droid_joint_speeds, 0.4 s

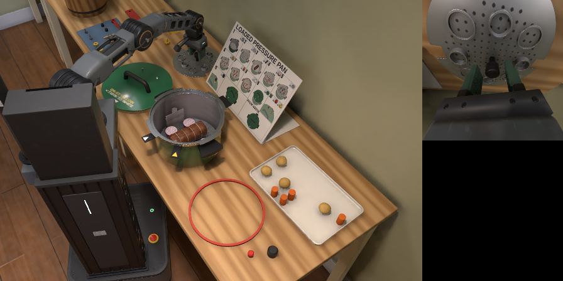R joints 45 77 39 0 59 2, 522 -459 46, 7 -7 -99, 73 69 0, 45. Torso joints 543. Base. Camera -992 -322 1254, 63 -8 -77, -13 -99 0

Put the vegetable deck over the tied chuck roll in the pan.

[0.00, 0.08, -0.06, 0.00, -0.01, 0.00, 0.52, 0.000, 0.000, 0.000, 0.000]
